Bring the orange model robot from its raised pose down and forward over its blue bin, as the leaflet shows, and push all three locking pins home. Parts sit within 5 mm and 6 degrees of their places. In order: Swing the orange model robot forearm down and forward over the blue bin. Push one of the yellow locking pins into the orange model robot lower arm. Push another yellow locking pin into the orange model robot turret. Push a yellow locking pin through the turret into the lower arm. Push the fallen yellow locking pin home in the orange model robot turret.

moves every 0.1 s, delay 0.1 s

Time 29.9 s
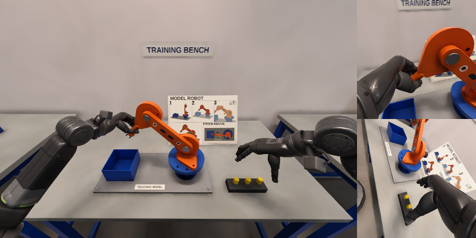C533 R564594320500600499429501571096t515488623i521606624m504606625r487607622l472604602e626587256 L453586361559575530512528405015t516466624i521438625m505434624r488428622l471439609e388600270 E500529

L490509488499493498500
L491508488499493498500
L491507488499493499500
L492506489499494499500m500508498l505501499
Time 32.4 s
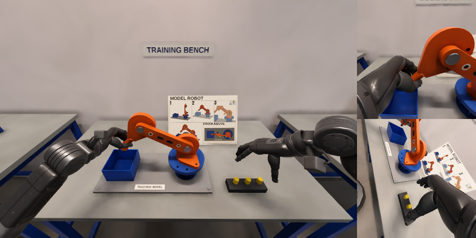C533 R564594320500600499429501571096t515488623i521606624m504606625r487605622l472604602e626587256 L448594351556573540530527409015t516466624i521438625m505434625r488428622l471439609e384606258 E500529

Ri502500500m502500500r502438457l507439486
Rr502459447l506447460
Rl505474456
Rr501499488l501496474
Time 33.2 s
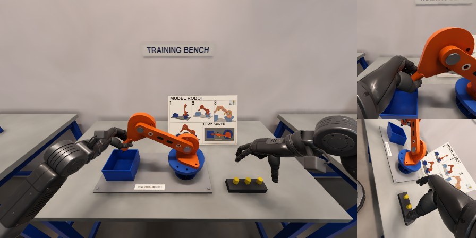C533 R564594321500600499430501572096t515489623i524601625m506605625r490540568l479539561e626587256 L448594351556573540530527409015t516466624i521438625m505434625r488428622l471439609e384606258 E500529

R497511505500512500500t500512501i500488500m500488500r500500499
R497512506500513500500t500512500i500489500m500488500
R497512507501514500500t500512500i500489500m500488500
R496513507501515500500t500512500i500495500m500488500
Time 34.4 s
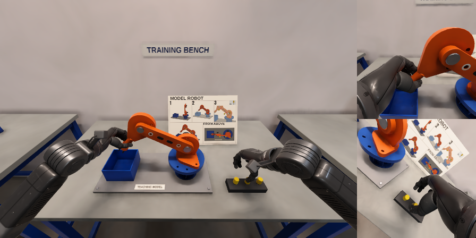C533 R562612328500600499483501599049t515515624i524578625m506579625r490540566l479539560e619598258 L448594351556573540530527409015t516466624i521438625m505434625r488428622l471439609e384606258 E500529

R497511505500512500500
R497510505500511500500
R497506503500507499500
Lt502468485m499508497r500506498l506499500
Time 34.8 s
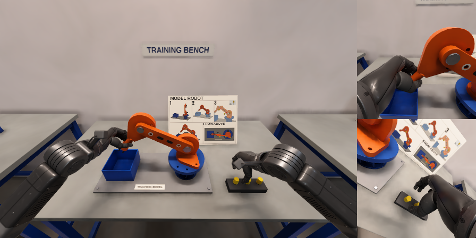C533 R561617331499600499499501600050t515514624i524579625m506579625r490540566l478539560e616601260 L448594351556573540530527409015t516466624i521438625m505434625r488428622l471439609e384606258 E500529

R499499499501501500500
hold
R499499499500500500500
hold
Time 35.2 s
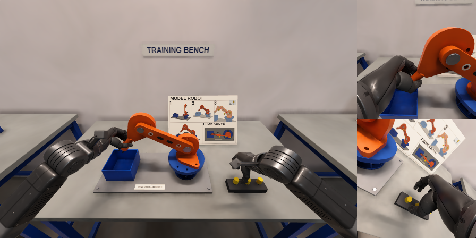C533 R561617331499600500501500600050t515514624i524579625m506579625r490540566l478539560e616602260 L448594351556573540530527409015t515466624i521438625m505434625r487428621l471438609e384606258 E500529

R499499500t500503500i500497500m500497500
R499504499t500506500i500495500m500495500
R499509499i500495500m500495500
R499513498t500504500i500496500m500496500
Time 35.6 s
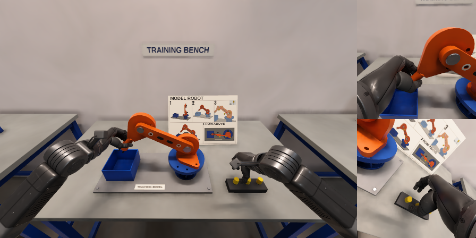C533 R561618331499600499500501600042t515518624i524576625m506575625r490540566l478539560e616602259 L448594351556573540530527409015t515466624i521438625m504434625r487428621l471438609e384606258 E500529

R499514499t500506499i500497499m500497499r500500499l500500499
R499515499t499500500i500499500m500499500r500500499
R499515499t500503500i500498500m500498500
R499514499t501509499i499495500m500495499r500501498l501501498
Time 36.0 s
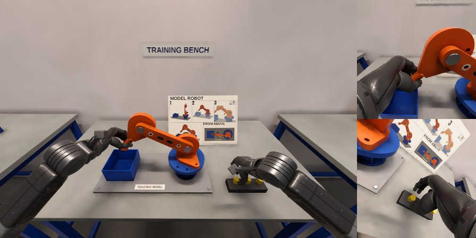C533 R561624330500600499500501600035t515522624i524572625m506572625r490540566l478539559e616604256 L448594351556573540530527409015t515466624i521438625m504434625r487428621l471438609e384606258 E500529

R500512499t500499500i500501500m500501500r500500501l501500500
R500507499i500502500r500500501
Rt499494501
R500499500l500500501
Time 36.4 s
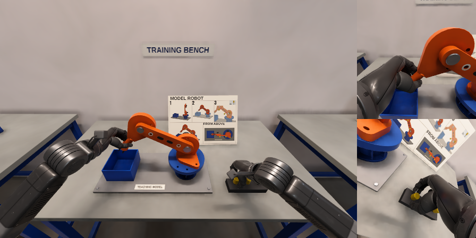C533 R561629330499600499500501600035t515522624i523572625m506572625r490540566l479539559e616605255 L448594351556573540530527409015t515466624i521438625m504434625r487428621l471438609e384606258 E500529

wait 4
R498498499
hold
hold
hold
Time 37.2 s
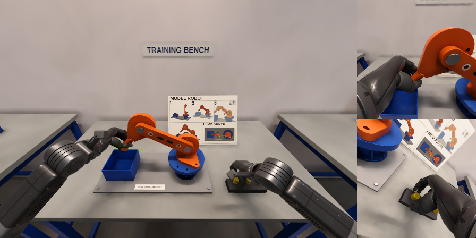C533 R561628330499600499500501600037t515521624i524572625m506573625r490540566l479539560e616605255 L448594351556573540530527409015t515466624i521438625m504434625r487428621l471438609e384606258 E500529

Rt500506500i500496500m500495500
hold
Rt500506500i500496500
Rt500505500i500496500m500495500
Rt500504500i500496500
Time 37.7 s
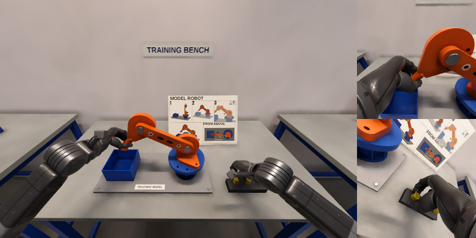C533 R561628330499600499500501600026t515527625i523568625m506568625r490540566l479539560e616605255 L448594351556573540530527409015t515466624i521438625m504434625r487428621l471438609e384606258 E500529

Rt500504500i500496500m500495500
Rt500504500i500496500m500495500
Rt500505500i500496500m500495500
Rt500502500i500496500m500495500
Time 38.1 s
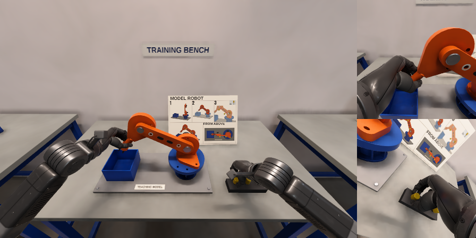C533 R561628330499600499500501600016t515532625i524563625m506562625r490540566l479539560e616605255 L448594351556573540530527409015t515466624i521438625m504434625r487428621l471438609e384606258 E500529

Rt500500499i500495500m500501500
Rt500500499i500497500 Li499519492r501505499l506498500
Rt501516495i499495498m500493497r500500499l500500499
Rt503527491i498491496m500487495r500500497l500500497
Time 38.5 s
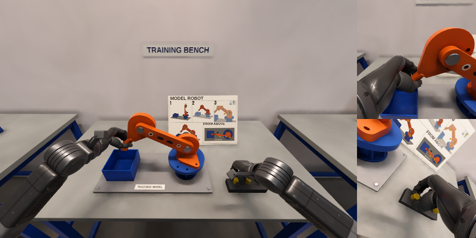C533 R561628330499600499500501600015t515531624i524560626m506562626r490540566l479539560e616605255 L448594351556573540530527409015t515466624i521438625m504434625r488428621l471438609e384606258 E500529

Rt503525491l501500497
Rt503526490i498488496m499486494r500500497
Rt502525490i498488495r500500497l501501497
hold
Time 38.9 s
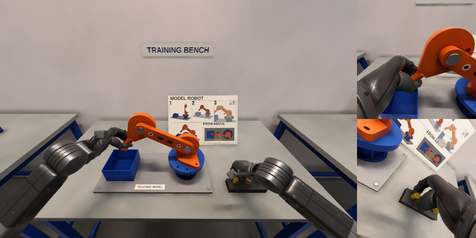C533 R561628330499600499500501600011t515535624i524560625m506561626r490540563l479539557e616605255 L448594351556573540530527409015t515466624i522438625m504434625r488428621l471437609e384606258 E500529

Rr500500497l500500498
Rr500500497l500500498
R500498500
R500495500
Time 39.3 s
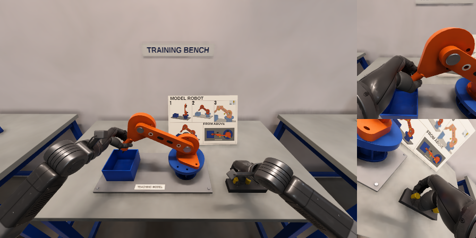C533 R561628330499600499500501600011t515535624i524560625m506561626r491540559l479540553e616605255 L448594351556573540531527409015t515466624i522438625m504434625r488428621l471437609e384606258 E500529

R500491500r499501498l500501498
R499489499
R499488499
R500487500m500486493r500502499l500501499
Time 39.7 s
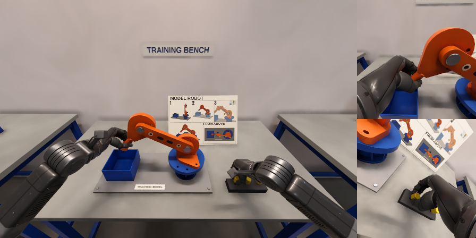C533 R561626330499600499500501600011t515535624i524560625m506561626r490541557l479541551e616604256 L448594351556573540531527409015t515466624i522438625m504434625r488428621l471437609e384606258 E500529

R500485500
R500484499
R500484498
R500485500
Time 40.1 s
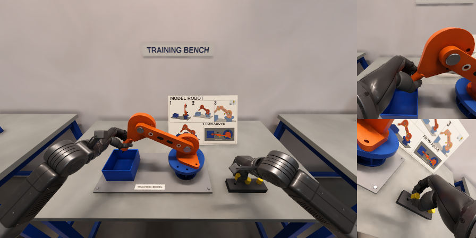C533 R561620330499600499501501600011t515534624i524560625m507561626r490542556l478542551e616602258 L448594351556573540531527409015t515466624i522438625m504434625r488428621l471437609e384606258 E500529

R499487500
R499488500
R499489499
R499493499
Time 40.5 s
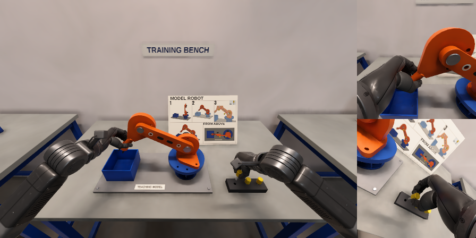C533 R561615330500600499501501600011t515534624i524560625m507561626r490542556l478542551e616601261 L448594351556573540531527409015t515466624i522438625m504434625r488428621l471437609e384606258 E500529

hold
hold
hold
R492494498502495499500
R484490497504490498500
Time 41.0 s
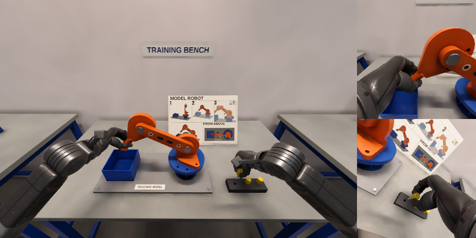C533 R561614330500600499500501600011t515534624i524560625m507561626r490542556l478542551e616601261 L448594351556573540531527409015t515466624i522438625m504434625r488428621l471437609e384606258 E500529

R479488496505487497500
R479488496504487497500t503525490i498489496
R478488496504487497500
R477488496505487497500
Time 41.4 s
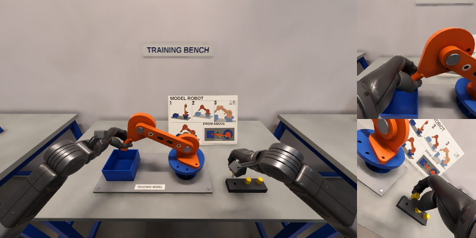C533 R554610329503600505483495598011t515534624i524560625m507561626r490542556l478542551e614600265 L448594351556573540531527409015t515466624i522438625m504434625r488428621l471437609e384606258 E500529

R476487496505486497500 Lt504468484
R477487496505486497500
R477486495505485497500
R478486494505485497500m498485492
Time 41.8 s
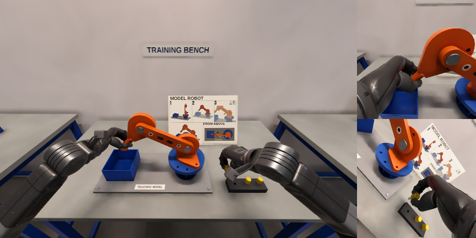C533 R544605328506599513464490593011t516534624i524560625m507561626r490542556l478542551e611600270 L448594351556573540531527409015t515466624i522438625m504434625r488428621l471437609e384606258 E500529

R477485495505485497500
R476485495506484497500
R475485494506483497500
R475484494506483496500
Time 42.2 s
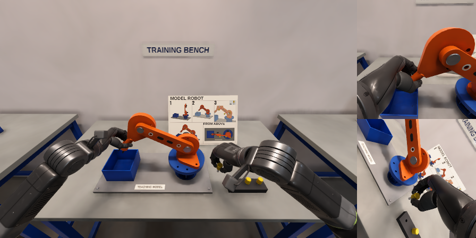C533 R535600327506597522445485582011t516534624i524560625m505560625r490542556l478542551e608599275 L448594351556573540530527409015t515466624i522438625m504434625r488428621l471437609e385606258 E500529

R473484494506483496500
R472484495506483496500
R473483495506482497500
R474482496506481496500
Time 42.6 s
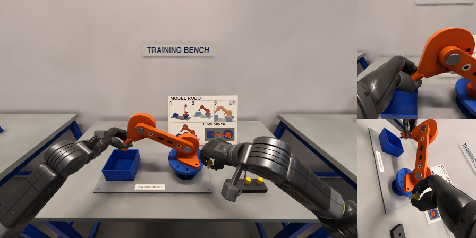C533 R525594325506595531426483565011t516534624i524560625m505560625r490542556l478542551e602596282 L448594351556573540530527409015t516466624i522438625m504434625r488428621l471437609e385606258 E500529

R474482496506481496500
R472482496507482496500
R472485496510485495500t503528488i497487495m500484492
R474489497513489493500t503526489i497488496m500485493
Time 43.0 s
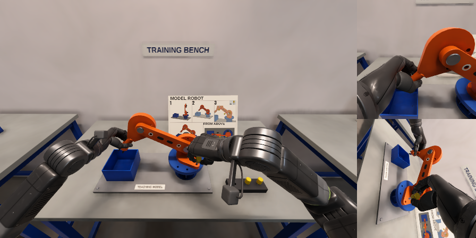C533 R514587324502591541412483543011t516534624i524560625m505560625r490542556l478542551e596592289 L448594351556573540530527409015t516466624i522438625m504434625r488428621l471437609e385606258 E500529

R476493497515492492500t503530487i497487495m500484492
R477494497517494492500t502524490i498489496m500486493r500501499
R478495497518494492500
R479496497518494492500
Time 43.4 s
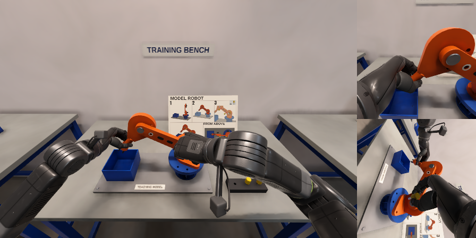C533 R504584324506580560406485530011t516534624i523560625m507561625r490543556l478542551e589590295 L448594351556573540530527409015t516466624i522438625m504434625r488428621l471437609e385606258 E500529

R480496498517495492500
R480496498516495492500
R481496498516495492500
R481497497516494492500
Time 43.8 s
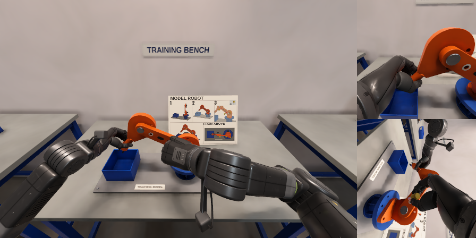C533 R496582324510563577402491520011t516534624i523560625m507561625r490543555l478542551e582589298 L448594351556573540530527409015t516466624i522438625m505434625r488428621l471437609e385606258 E500529

R481497498516495492500
R481496499515495493500
R483496500515495493500
R484497500514495493500
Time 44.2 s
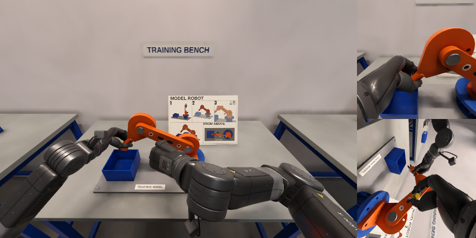C533 R489580324509545589401498512011t516534624i523560625m507561625r490543555l478542551e576587301 L448594351556573540530527409015t516466624i522438625m505434625r488428621l471437609e385606258 E500529

R485497499514496493500
R485496498513496494500
R486497498513495494500
R486498499513495494500
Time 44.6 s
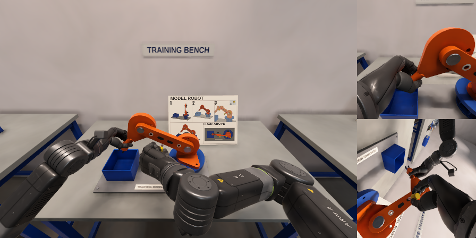C532 R482578324508526596400505507011t516534624i523560625m507561625r490543555l478542551e572585302 L448594351556573540530527408015t516466624i522438625m505434625r488428621l471437609e384606258 E500529

R486498499513496494500
R486498500512496494500t501524491
R487498500512496494500
R488498500511496494500
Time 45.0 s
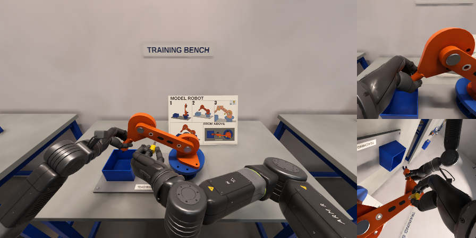C532 R476578325503509600401513502011t516534624i523560625m507561625r490543555l478542551e569584303 L448594351556573540530527408015t516466624i522438625m505434625r488428621l471437609e384606258 E500529

R493498499507498496500e496493503
R498498499503499499500
hold
R501499499
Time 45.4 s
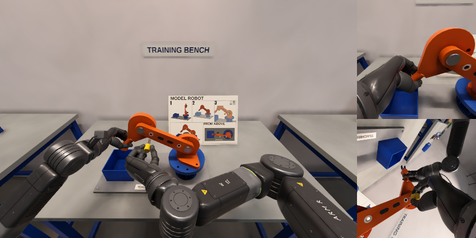C532 R473577325501500600402517501011t516534624i523560625m507561625r490543555l478542551e568582304 L448594351556573540530527408015t516466624i522438625m505434625r488428621l471437609e384606258 E500529

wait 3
R501499499
R502499499
hold
hold
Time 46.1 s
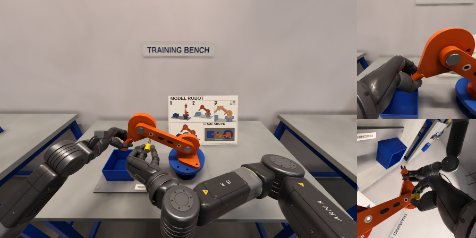C532 R474577325501500600401517501011t516534624i523560625m507561625r490543555l478542551e569582304 L448594351556573540530527408015t516466624i522438625m505434625r488428621l471437609e384606258 E500529

hold
R500499501501500500500
R499499504502501500500
R499499506502501500500t500524490i499490496m499485492 L499498500
R499498506503500500500 L500497500
R499498507503500500500
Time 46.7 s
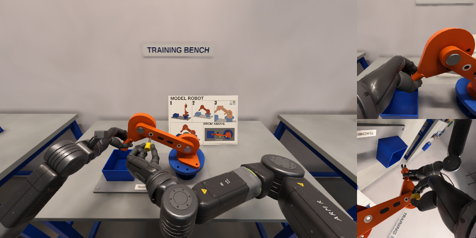C532 R473577327502498600402517502011t516534624i524560625m507561625r490543555l478542551e569583304 L448594351556573539530527408015t515466624i522438625m504434625r488428621l471437609e384606258 E500529

R500499507503500500500
R500499506502501500500 L500497499
R501499504502500500500 L501496499
hold
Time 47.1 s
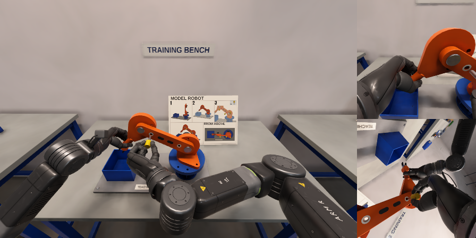C532 R473577330502495600402517503011t515534624i525559624m508561625r490543555l478542551e569583304 L448594351556573539530526408015t515466624i522439625m504434625r488428621l471437609e384606259 E500529

R501499500501500500500
hold
Rt502524491m498484492
hold
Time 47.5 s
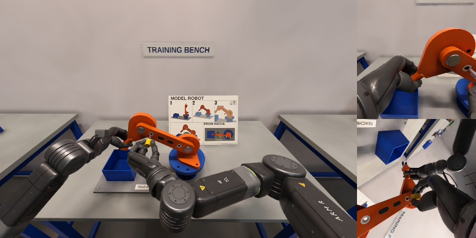C532 R472576327502494600402517503011t515534624i525559624m508561625r490543555l478542551e569581301 L447593348555573540531526409015t515466624i522439625m504434625r488428621l471436609e385605255 E500529

hold
hold
R502498498 L502496498
L503496498
Rt503525490i498492497
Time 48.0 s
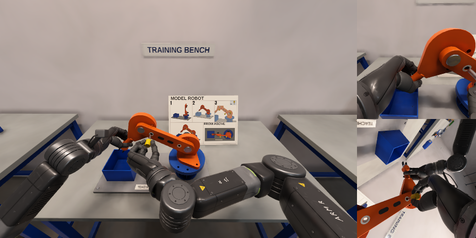C532 R473575327502494600402517503011t515534624i525559624m508561625r490543555l478542551e569581301 L448592348555573540531526409015t515466624i522438625m504434625r488428621l471436609e385605255 E500529

Lt506467484m500508496r500505499
hold
hold
R502499499 L503497498500500498500
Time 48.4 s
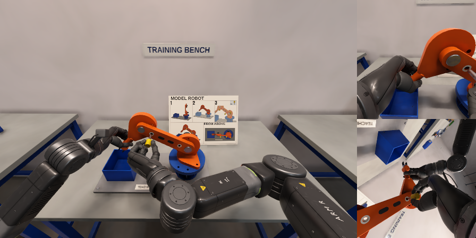C532 R473575327502494600402517503011t516534624i525559624m508561625r490543555l478542551e570581301 L448592348555573540531526409015t515466624i522438625m505434624r488428622l471436609e385605255 E500529

R502500500
R502500501500501500500 L503498498
R502500501 L503498498500500498500
Rm498483491
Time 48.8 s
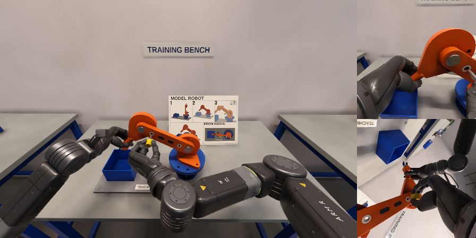C532 R473576327503494600402517504011t516534624i525559624m508561625r490543555l478542551e570582301 L448592348556573540532526409015t515466624i522438625m505434624r488428622l471436609e385606255 E500529

hold
hold
R501498500
R501498501
